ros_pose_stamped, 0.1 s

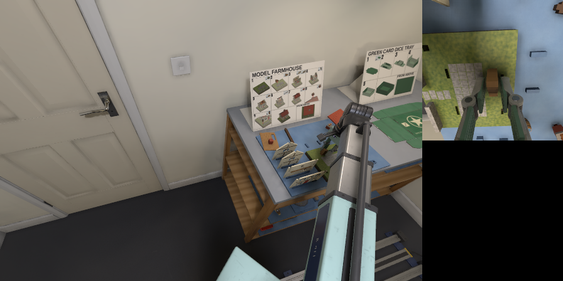R 741 85 902, 0 0 -100, 60 80 0, 22. Base. Camera 17 215 1590, 51 38 -77, 59 -81 0
pose: {position: {x: 0.7408, y: 0.0853, z: 0.9017}, orientation: {x: 0.318, y: 0.948, z: 0.001, w: 0.000}}
gripper: {position: 0.0216}
base: {forward: 0.0000, left: 0.0000, turn_left: 0.000}

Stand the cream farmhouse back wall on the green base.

pose: {position: {x: 0.7397, y: 0.0851, z: 0.9264}, orientation: {x: 0.318, y: 0.948, z: 0.001, w: 0.000}}
base: {forward: -0.0001, left: 0.0001, turn_left: 0.000}
